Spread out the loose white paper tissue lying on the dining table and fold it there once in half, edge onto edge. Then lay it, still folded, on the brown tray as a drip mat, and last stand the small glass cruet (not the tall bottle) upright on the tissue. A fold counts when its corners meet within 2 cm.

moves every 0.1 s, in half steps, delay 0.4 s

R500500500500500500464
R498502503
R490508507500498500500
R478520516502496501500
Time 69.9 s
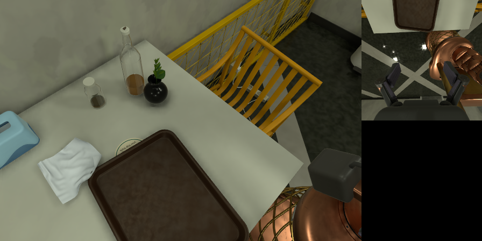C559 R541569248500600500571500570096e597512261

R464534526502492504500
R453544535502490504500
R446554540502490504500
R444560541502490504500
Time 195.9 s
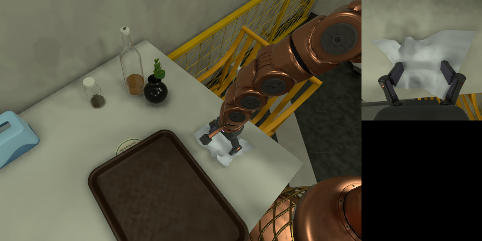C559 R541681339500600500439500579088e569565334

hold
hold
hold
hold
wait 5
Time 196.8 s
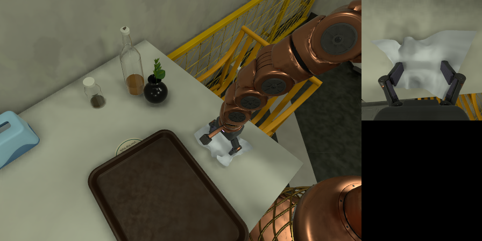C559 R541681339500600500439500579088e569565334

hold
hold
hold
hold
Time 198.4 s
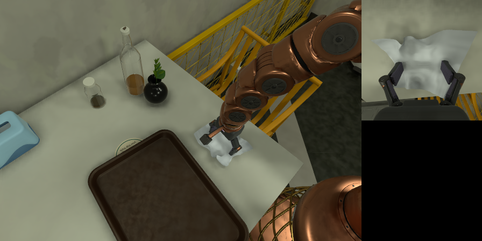C559 R541680339500600500439500579088e569564333

R500460503
R502462504500504497500
R508462503500506497500
R511466508500506500500
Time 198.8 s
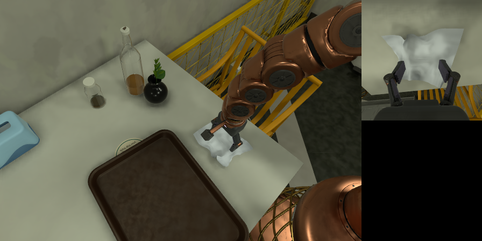C559 R541673339500600500439500579079e573559332

R516468512500508500500
R522468514500510500500
R527470517500508500500
R529474518500508500500
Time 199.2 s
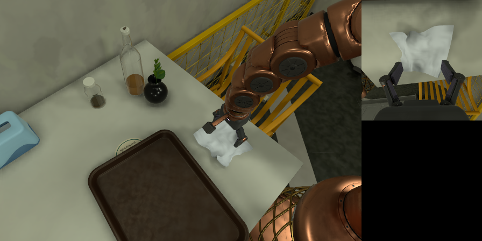C559 R541664340500600500441500581088e577554331

R527478517500506497500
R521484512500504497500
R511492508500504500500
R506496505
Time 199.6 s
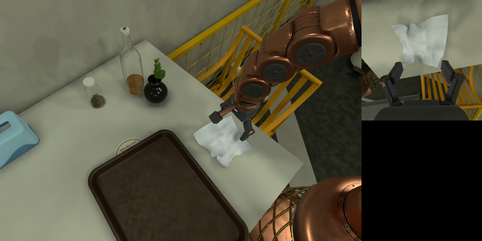C559 R546657343499600500446499584088e584549331

hold
hold
hold
R497502493500498500460
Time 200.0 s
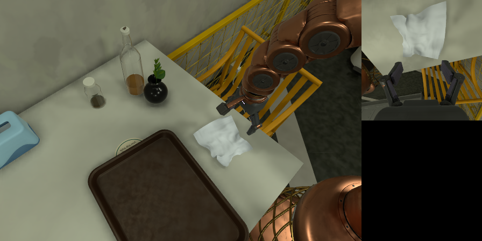C559 R550654345500600500449500586088e589547332

R495506486500496500460
R490514476500494500460
R486522465500490500460
R484528461500488500460
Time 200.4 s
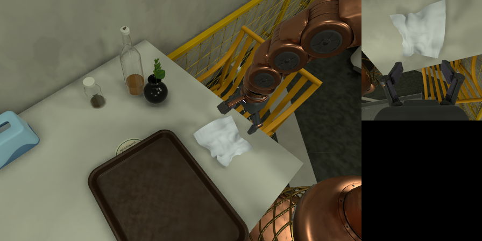C559 R551654345500600500449500586087e590547332

R485530462500488500467
R489532467498488499500
R489534470500488500500
R490536476499488502500
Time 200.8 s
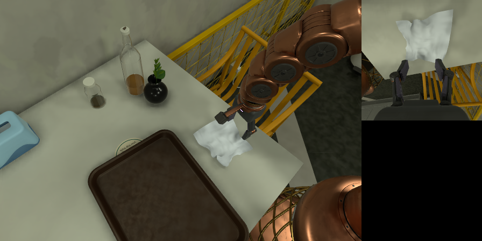C559 R548657340500600500444500583059e586548329

R492536480499488502500
R494536488500490500500
R496538492500494500500
R500540497
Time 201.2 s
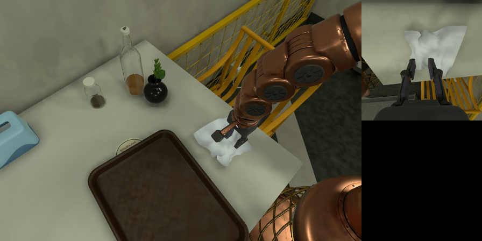C559 R546664333500600500437500578030e580551326

R501540498
R500530497
R498518499
R500508500
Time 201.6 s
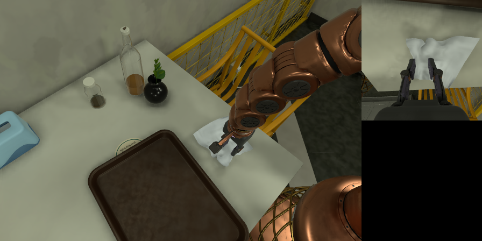C559 R544672330500600500433500574030e574556326

hold
hold
hold
hold
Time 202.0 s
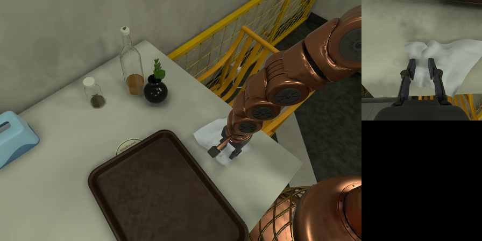C559 R544678330500600500433500574030e571560327

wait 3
R506506495500498500518
R510508490
R509508491500500500500
hold
hold
R500504500500500500497
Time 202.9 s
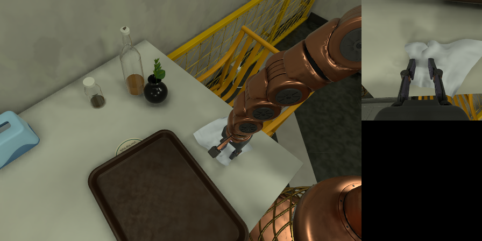C559 R545678330500600500432500574032e571560326

hold
hold
hold
hold
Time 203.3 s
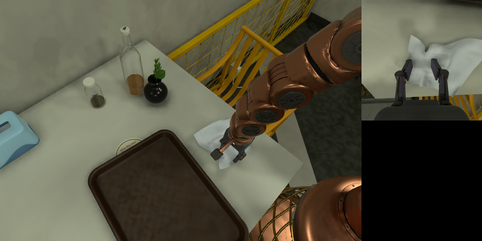C559 R546678329500600500432500574048e571560326

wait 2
R500500500
R500494500
R499482502
R499470502
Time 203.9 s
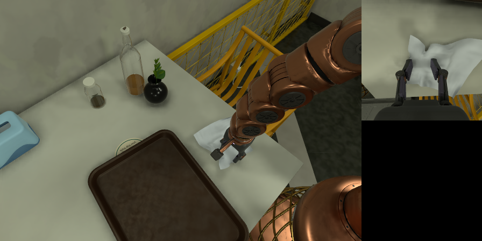C559 R546678329500600500432500574046e571560325

R502462501500500500505
R503458502
R501458506
R502460511498502499500
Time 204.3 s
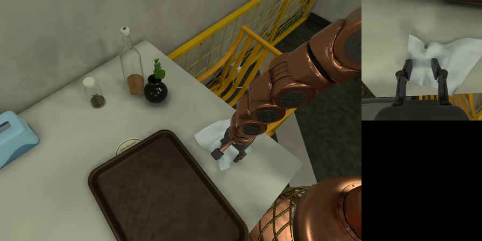C559 R546676328500600500432500574046e572559325

R507466515498506499497
R508472516500508500500
R513476519501510498500
R517478524500512497500
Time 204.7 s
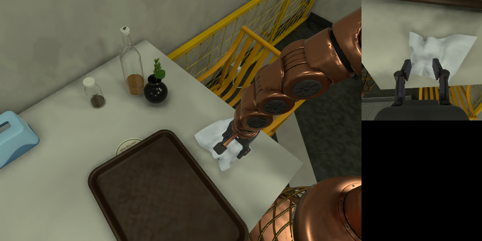C559 R546668329499600500432499574051e578553324

R521478530498512499500
R521480532500512500500
R523484534500510500500
R521488532501510498500
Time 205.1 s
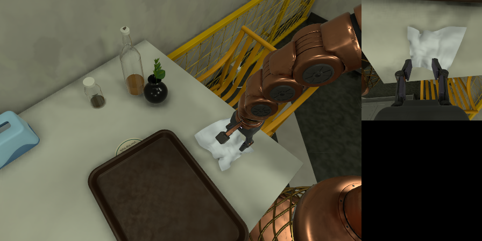C559 R548661333499600500436499577048e583549326

R516492526e519500514
R510496517501504498500e513502512
R506500509500502500500e505500506
R500500503
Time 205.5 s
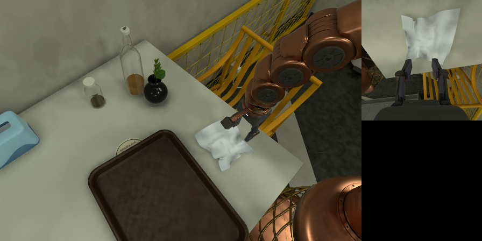C559 R552657339500600499443500582048e589548329

hold
hold
hold
R500506500500500500512
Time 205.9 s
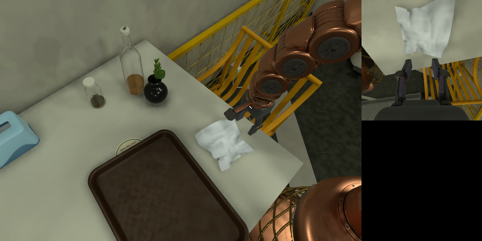C559 R555656343500600500446500584048e592547332

R500514497500502500500
R502524494500504500500
R504532491500504500500
R505536494500504500500
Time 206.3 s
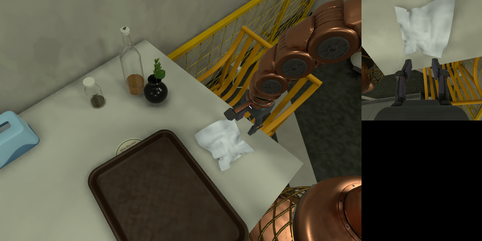C559 R555656343500600500446500584048e592547331

R502536494502504501500
R504538495500504500500
R502538497500504500500
R502538501
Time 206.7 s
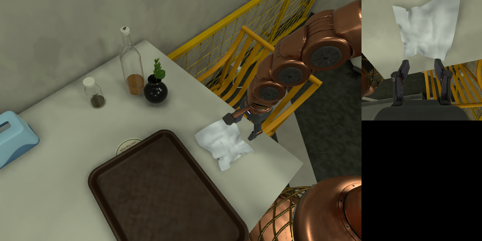C559 R555662342500600500448500586060e590550332

R502536501
R502536504
R502536504
R504528501
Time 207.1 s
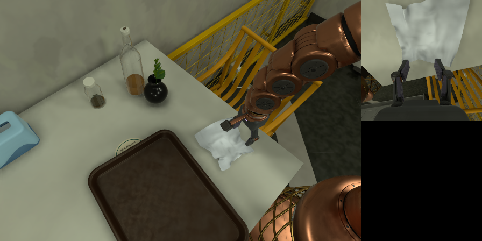C559 R555670341500600500451500587060e585554333

R504518501
R502508501
hold
hold
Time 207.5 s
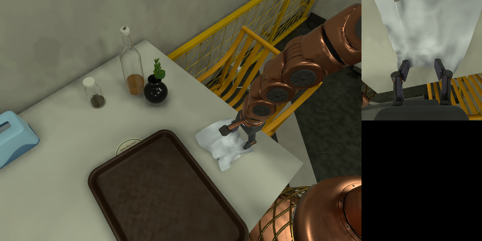C559 R556678342500600500451500587060e581559335

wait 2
R500508500500500500528
R500510500
R500514500
R502514501
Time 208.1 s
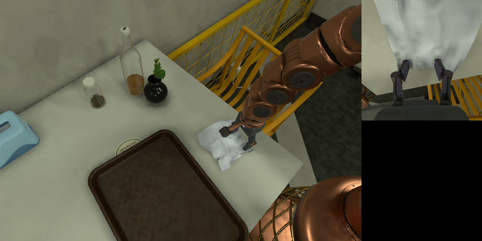C559 R556678342500600500451500587060e580560335

R500510500
R500506500
hold
R500504500500500500497
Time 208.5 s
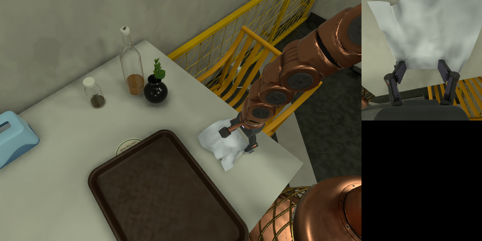C559 R556680342500600500451500587081e579561335

hold
R500504500500500500509
hold
hold
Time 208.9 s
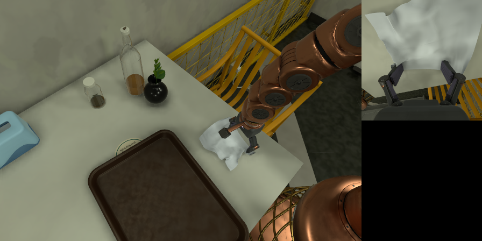C559 R556681342500600500451500587088e579562336

hold
hold
hold
hold
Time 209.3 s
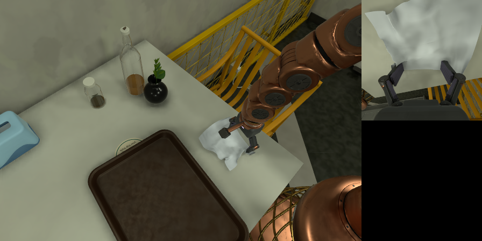C559 R556681342500600500451500587088e579562336

hold
R496504505500498500500
R490504510
R486504517500496500500
R483504520502496501500
R482504522502496501500
R483504520502496501500
R486504517502496501500
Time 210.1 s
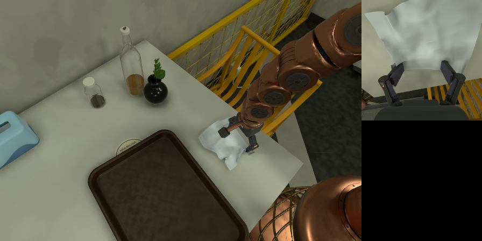C559 R556681343500600499450501587088e579563337

R486504512502496501500
hold
hold
R499504502
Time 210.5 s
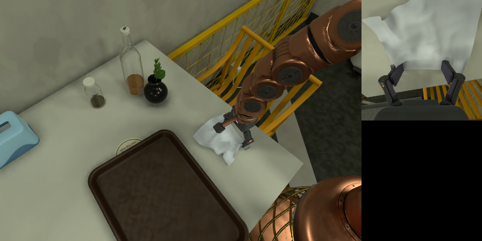C559 R552681347500600499448501585088e578564340

hold
hold
hold
hold
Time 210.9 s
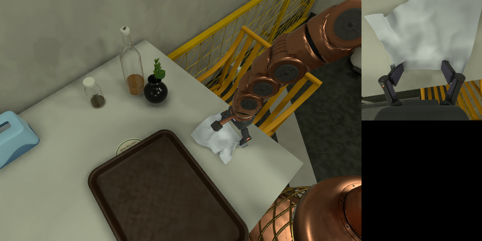C559 R550681348500600499446501584088e577564341

R499496502
R499488502
R500474500
R498462499
R497456500
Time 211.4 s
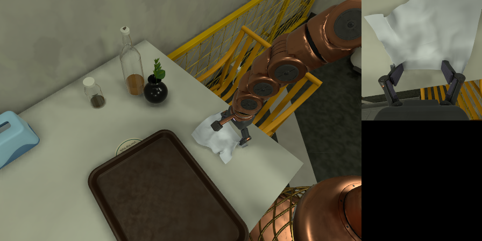C559 R550681348500600499446501584088e577564341

R498454503
R498454503
R496454502500502497500
R499454502500506497500
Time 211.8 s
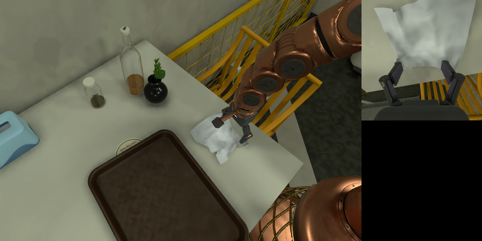C559 R550676348499600500446500584088e580561339

R499454504500510500500
R501454506500512500500
R503458507498510499500
R500470507500508500500
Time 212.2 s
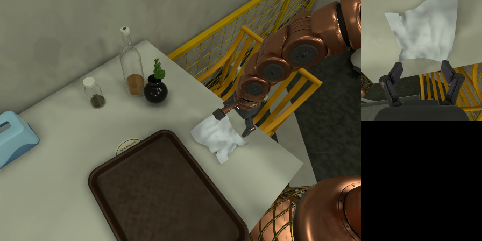C559 R550664349500600500447500585088e584555337

R499484504
R500494500500502497500
hold
R500500500
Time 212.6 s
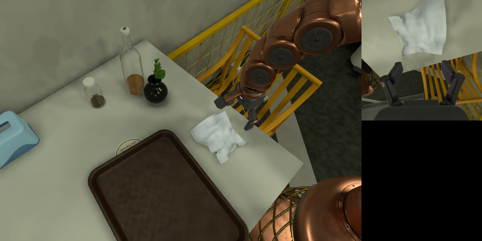C559 R550655350499600500454500589088e588549335

hold
hold
R500502500500502500468
R498502499500506500500
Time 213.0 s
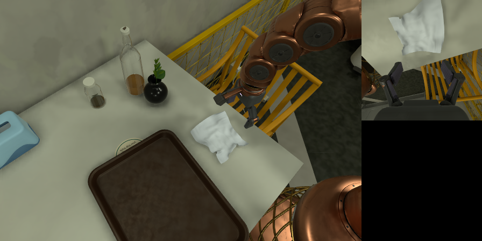C559 R550653351500600500455500589088e589548335

R498502496500512500500
R495500494500518500500
R493500490500524500500
R491502489500528500500
R489504487500534500500
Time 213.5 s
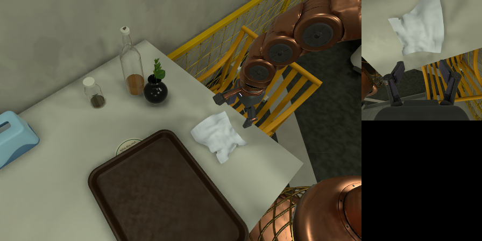C559 R549654351500600500458500591077e588548335

R488504489499536502500
R488506489500538500500
R490508490500538500500
R490510490502538501500
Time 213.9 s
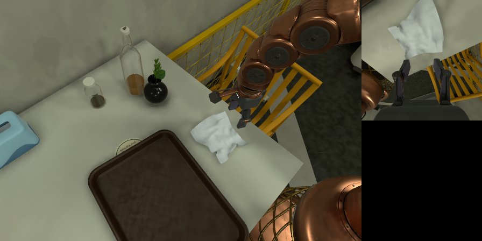C559 R548654349501600500476500597056e586547332

R491510491502538501500
R490510490499538502500
R491512491499536502500
R493514493500536500500
